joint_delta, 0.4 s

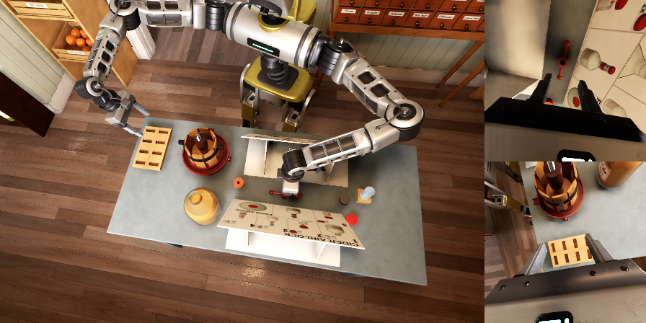R joints 112 52 -117 74 -50 86 86, 486 -289 1084, -15 39 -91, 94 35 0, 76. L joints 112 56 -123 110 -83 73 -19, 417 265 996, 0 0 -100, 93 38 0, 51. Torso joints 477. Base. Camera 717 320 1922, -30 -24 -92, -50 87 -7

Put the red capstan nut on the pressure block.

R493501504486511508488500 L462493490498468464513500 B500500500
